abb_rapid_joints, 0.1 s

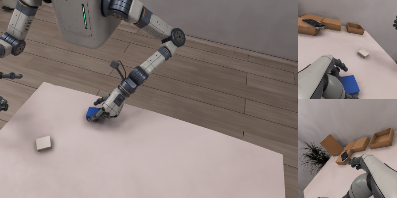R joints 26 21 -7 98 -93 69 -149, 467 -28 204, -27 93 -24, 96 27 -1, 96, tips 15 -12 123, 21 106 124, 4 106 125, -13 107 122, -28 104 102. L joints -38 47 13 128 68 -32 34, 348 182 44, 16 -74 -66, -98 -20 -1, 45, tips 14 -6 125, 15 -88 126, 6 -44 71, -10 -40 62, -22 -39 56. Torso joints 539. Camera 838 511 782, -64 -15 -75, -31 95 7
T_ROB_R: MoveAbsJ [26.2,20.6,-7.0,97.9,-92.8,69.2,-148.6], vmax, fine, tool0;
T_ROB_R: g_MoveTo 96.0;
T_ROB_R: Set_thumb [14.9,-12.0,123.1];
T_ROB_R: Set_index [21.1,105.6,124.2];
T_ROB_R: Set_middle [3.9,106.3,125.3];
T_ROB_R: Set_ring [-12.6,106.7,121.6];
T_ROB_R: Set_little [-28.1,104.3,102.2];
T_ROB_L: MoveAbsJ [-38.1,47.1,13.1,127.8,68.0,-31.6,34.1], vmax, fine, tool0;
T_ROB_L: g_MoveTo 44.6;
T_ROB_L: Set_thumb [14.5,-5.9,124.9];
T_ROB_L: Set_index [14.9,-87.5,126.0];
T_ROB_L: Set_middle [6.4,-43.6,71.3];
T_ROB_L: Set_ring [-10.0,-39.9,62.2];
T_ROB_L: Set_little [-21.8,-39.3,56.2];
Set_torso [538.6];

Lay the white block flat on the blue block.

T_ROB_L: MoveAbsJ [-34.1,45.7,14.6,131.9,61.5,-37.7,44.0], vmax, fine, tool0;
T_ROB_L: g_MoveTo 49.0;
T_ROB_L: Set_thumb [14.6,-2.4,124.8];
T_ROB_L: Set_index [15.0,-90.7,125.9];
T_ROB_L: Set_middle [6.4,-43.2,73.9];
T_ROB_L: Set_ring [-10.4,-40.3,63.7];
T_ROB_L: Set_little [-21.0,-38.7,59.1];
